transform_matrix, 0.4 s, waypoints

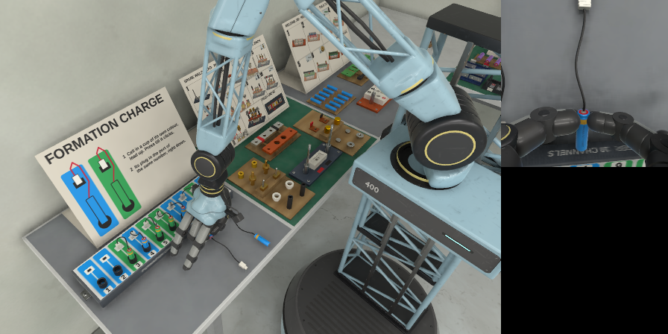R 443 -346 30, 14 2 -99, 98 12 14, 6, tips 0 -17 158, 30 110 169, 0 13 160, -30 101 173. Base. Camera 779 184 915, -48 -52 -70, -74 67 1
matrix: -0.123 0.982 0.141 0.443 0.992 0.122 0.015 -0.346 -0.003 0.142 -0.990 0.030; gripper: 0.006; thumb: 0.000 -0.017 0.158; index: 0.030 0.110 0.169; middle: 0.000 0.013 0.160; ring: -0.030 0.101 0.173
base: 0.000 0.000 0.000

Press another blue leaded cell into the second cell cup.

matrix: -0.123 0.982 0.140 0.442 0.992 0.122 0.016 -0.347 -0.002 0.141 -0.990 0.032; gripper: 0.000; thumb: 0.000 -0.014 0.156; index: 0.030 0.111 0.168; middle: 0.000 0.009 0.158; ring: -0.030 0.100 0.174
